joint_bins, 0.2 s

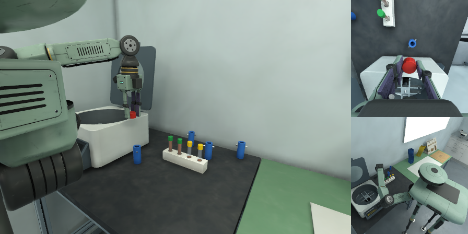R joints -75 114 68 110 60 100 -124, 619 92 208, 0 0 -100, -99 15 0, 32. Torso joints 617. Base. Camera 68 -323 385, 89 36 -27, 38 -92 2

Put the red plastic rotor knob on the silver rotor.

120 129 132 119 130 129 119 2 128 128 128 128
